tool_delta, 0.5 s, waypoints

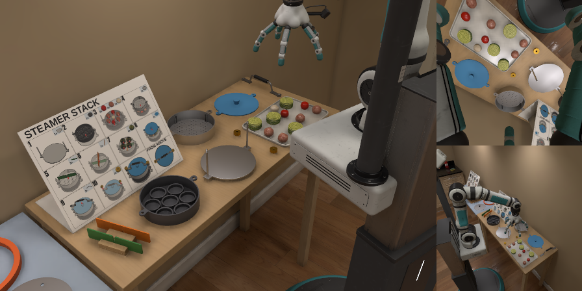R 213 573 1304, 1 100 1, -84 2 -54, 158, tips 0 -107 134, 99 -32 137, 61 84 137, -61 84 137, -99 -32 137. Base. Camera 1763, -1 58 81, 100 2 0

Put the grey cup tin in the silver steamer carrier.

R540696494499500502500t500499500i504498498m502503498r498503498l496498498 B500500500
